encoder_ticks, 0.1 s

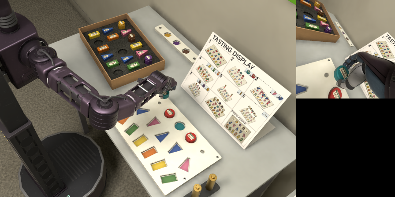R joints 87 92 -100 101 96 -41 -13, 432 -416 102, 0 0 -100, 95 32 0, 38, tips 13 14 105, 20 65 105, 5 65 105, -9 35 47, -18 35 43. Torso joints 702. Base. Camera -200 -978 1119, 43 45 -78, 73 -69 0
3041,3092,905,3199,3137,1587,1897,38,13,14,105,20,65,105,5,65,105,-9,35,47,-18,35,43,702,0,0,2048

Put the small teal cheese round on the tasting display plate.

3031,3108,914,3072,3292,1551,1679,23,14,32,101,19,57,103,5,55,102,-9,35,47,-18,35,43,702,0,0,2048
